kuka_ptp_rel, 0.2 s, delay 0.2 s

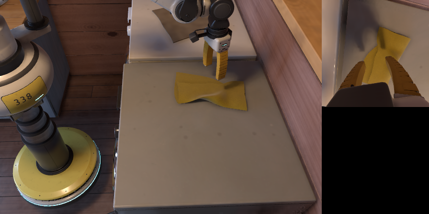R joints -44 62 122 0 85 -23, 565 521 928, 6 6 -100, 92 -38 4, 64. Torso joints 194. Camera 920 -152 1599, -43 47 -77, 73 68 1

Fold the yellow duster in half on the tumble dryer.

PTP_REL {A1 -0.01, A2 -3.74, A3 3.78, A4 -0.38, A5 -0.46, A6 -13.27}
GRIP(69.1)
